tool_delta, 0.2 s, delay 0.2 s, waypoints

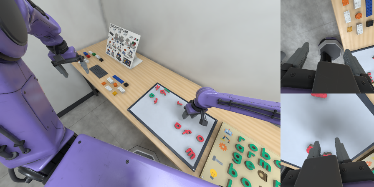R 294 547 225, 2 100 -1, 100 -2 9, 41. L -337 335 381, 0 100 0, 96 0 29, 94. Base. Camera 603, 0 81 59, 100 0 0

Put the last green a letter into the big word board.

R613396497502502459500 L500500500500500501500 B500500500
